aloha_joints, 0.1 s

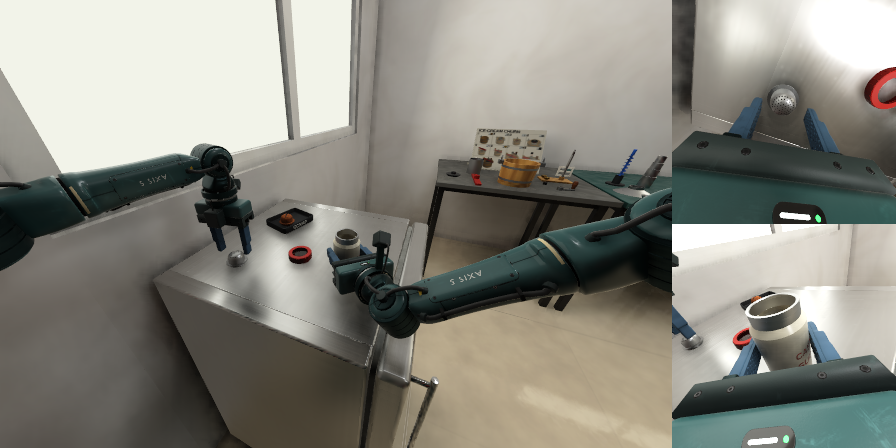R joints 106 12 -124 109 -4 -61 -56, 545 77 905, 86 49 -14, 50 -87 0, 60. L joints 106 53 -100 80 -81 95 26, 521 348 898, 0 0 -100, 0 -100 0, 60. Torso joints 252. Base. Camera 119 17 1207, 87 17 -47, 19 -98 0
[1.854, 0.925, -1.748, 1.401, -1.413, 1.651, 0.462, 0.54, 1.843, 0.205, -2.168, 1.900, -0.070, -1.073, -0.974, 0.54, 0.252, 0.000, 0.000, 0.000]

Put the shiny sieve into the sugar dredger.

[1.832, 0.933, -1.752, 1.406, -1.424, 1.626, 0.458, 0.54, 1.844, 0.205, -2.167, 1.901, -0.071, -1.074, -0.975, 0.45, 0.252, 0.000, 0.000, 0.000]
